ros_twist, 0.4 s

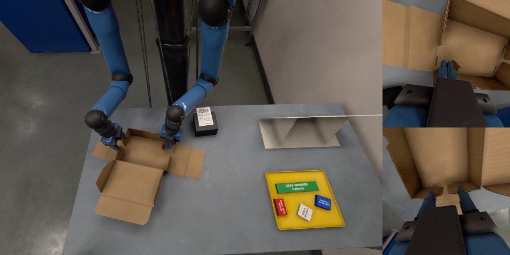R 442 -135 89, 1 10 -99, 100 1 1, 57. L 398 92 70, 28 -14 -95, 1 -99 15, 4. Base. Camera 698 252 894, -45 -8 -89, -19 98 2

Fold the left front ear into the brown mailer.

right_twist: {linear: {x: 0.000, y: 0.000, z: 0.000}, angular: {x: 0.00, y: 0.00, z: 0.00}}
right_gripper: {position: 0.059}
left_twist: {linear: {x: -0.052, y: -0.058, z: -0.002}, angular: {x: 0.00, y: 0.00, z: 0.00}}
left_gripper: {position: 0.007}
cmd_vel: {linear: {x: 0.000, y: 0.000}, angular: {z: 0.000}}
